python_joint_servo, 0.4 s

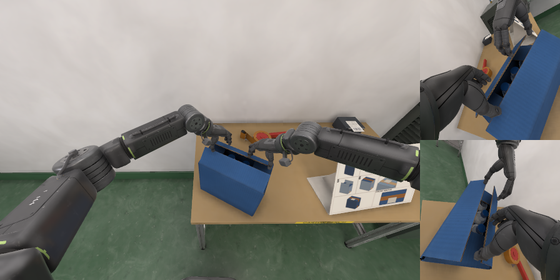R joints 77 58 -96 107 76 -41 6, 508 -174 286, -4 0 -100, 69 72 -2, 70, tips 12 -2 105, 18 81 105, 4 80 106, -11 81 102, -23 81 89. L joints 64 21 -72 80 70 -54 -2, 569 -30 289, -5 -7 -100, -56 83 -3, 60, tips 8 -8 105, 17 -81 106, 3 -81 105, -10 -81 102, -23 -81 89. Torso joints 864. Base. Head 1 47. Camera 135 1 794, 68 2 -73, 2 -100 0
right.servo_j([1.349, 1.005, -1.670, 1.867, 1.328, -0.710, 0.113])
right.gripper.move(0.070)
right.move_thumb(0.012, -0.002, 0.105)
right.move_index(0.018, 0.081, 0.105)
right.move_middle(0.004, 0.080, 0.106)
right.move_ring(-0.011, 0.081, 0.102)
right.move_little(-0.023, 0.081, 0.089)
left.servo_j([1.109, 0.361, -1.255, 1.395, 1.224, -0.946, -0.031])
left.gripper.move(0.060)
left.move_thumb(0.008, -0.008, 0.105)
left.move_index(0.017, -0.081, 0.106)
left.move_middle(0.003, -0.081, 0.105)
left.move_ring(-0.010, -0.081, 0.102)
left.move_little(-0.023, -0.081, 0.089)
torso.move(0.864)
base.move(0.000, 0.000, 0.000)
head.move(0.023, 0.819)

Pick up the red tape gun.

right.servo_j([1.434, 1.036, -1.612, 1.980, 1.266, -0.853, 0.375])
right.move_thumb(0.013, -0.002, 0.105)
right.move_middle(0.003, 0.080, 0.106)
right.move_ring(-0.010, 0.081, 0.102)
right.move_little(-0.023, 0.081, 0.090)
left.servo_j([1.163, 0.426, -1.214, 1.537, 1.244, -1.014, 0.051])
left.gripper.move(0.069)
left.move_thumb(0.013, 0.002, 0.105)
head.move(0.020, 0.819)
